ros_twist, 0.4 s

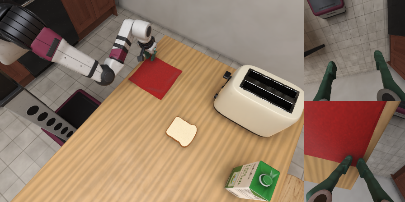R 451 -386 17, 21 -2 -98, -1 100 -2, 14. L 562 212 95, 0 0 -100, 0 100 0, 100. Camera -46 -757 730, 36 27 -89, 58 -82 -1

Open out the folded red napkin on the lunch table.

right_twist: {linear: {x: 0.000, y: -0.014, z: 0.003}, angular: {x: 0.00, y: 0.00, z: 0.00}}
right_gripper: {position: 0.027}
left_twist: {linear: {x: 0.000, y: 0.000, z: 0.000}, angular: {x: 0.00, y: 0.00, z: 0.00}}
left_gripper: {position: 0.100}
